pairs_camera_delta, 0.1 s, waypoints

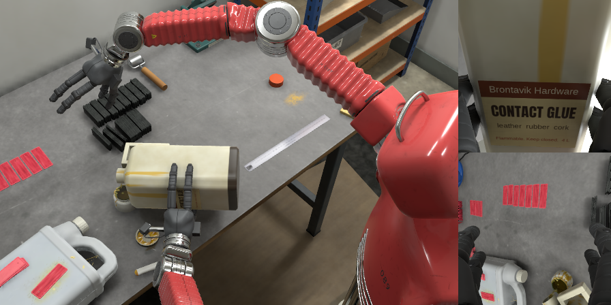R -360 -126 1350, -59 61 53, 58 -14 80, 126, tips 18 -74 147, 18 74 147, -18 74 147, -18 -74 147. L -108 83 1327, 5 -77 64, -3 -64 -77, 121, tips 18 68 147, 18 -69 147, -18 -68 147, -18 68 147. Camera 1206, 4 -64 -77

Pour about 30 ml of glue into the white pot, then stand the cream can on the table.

R: position x=+0 y=+0 z=+0 rotation rx=+0.0 ry=+0.2 rz=+0.1 thumb thumb_x=+0 thumb_y=+0 thumb_z=+0 index index_x=+0 index_y=+0 index_z=+0 middle middle_x=+0 middle_y=+0 middle_z=+0 ring ring_x=+0 ring_y=+0 ring_z=+0 | L: position x=+0 y=-1 z=-2 rotation rx=+0.6 ry=-0.5 rz=+0.4 grip=-14 thumb thumb_x=+0 thumb_y=-27 thumb_z=+3 index index_x=+0 index_y=+49 index_z=+1 middle middle_x=+0 middle_y=+51 middle_z=+1 ring ring_x=+0 ring_y=-46 ring_z=+1
